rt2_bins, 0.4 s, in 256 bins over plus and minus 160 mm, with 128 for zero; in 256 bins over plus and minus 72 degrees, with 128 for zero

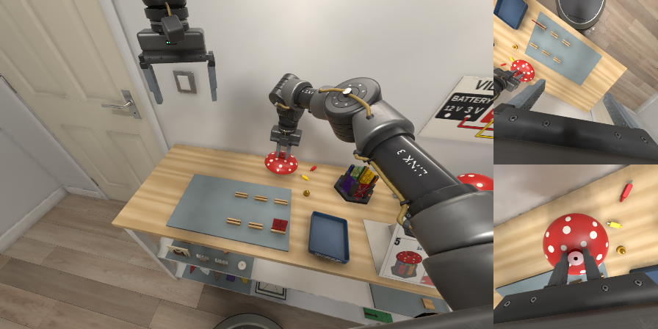R 688 -234 122, -1 0 -100, -46 -89 0, 27. L 549 71 452, 0 0 -100, 0 100 0, 110. Base. Camera 132 -11 630, 71 -9 -70, -13 -99 0

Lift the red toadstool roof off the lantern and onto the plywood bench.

0 130 131 82 128 127 127 255 128 128 128 128 128 128 0 128 128 128
